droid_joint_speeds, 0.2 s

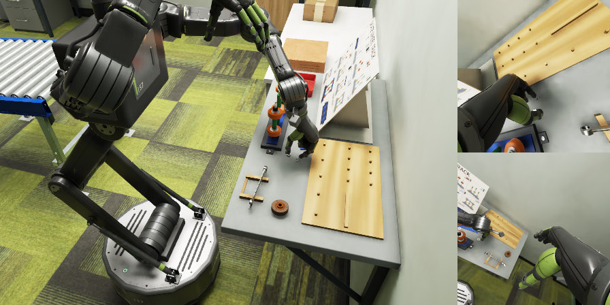R joints 127 36 -70 101 -86 110 -115, 405 -136 1281, 0 0 -100, 100 0 0, 96, tips 15 -12 123, 21 106 124, 4 106 125, -13 107 122, -28 104 102. L joints 88 17 -105 76 75 -69 75, 544 47 837, -34 -6 -94, -92 -16 35, 17, tips 15 -24 125, 16 -69 125, 7 -43 74, -10 -40 66, -21 -39 59. Torso joints 394. Base. Camera 595 -816 1599, -22 71 -67, 96 27 -3

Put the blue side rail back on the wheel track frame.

[0.00, 0.00, 0.00, 0.00, 0.00, 0.00, 0.00, 0.00, 0.000, 0.000, 0.000, 0.000, 0.000, 0.000, 0.000, 0.000, 0.000, 0.000, 0.000, 0.000, 0.000, 0.000, 0.000, -0.04, 0.00, -0.02, 0.09, -0.07, 0.01, 0.11, 0.82, 0.000, 0.000, 0.000, 0.000, 0.000, 0.000, 0.000, 0.000, 0.000, 0.000, 0.000, 0.000, 0.000, 0.000, 0.000, 0.000, 0.000, 0.000, 0.00]
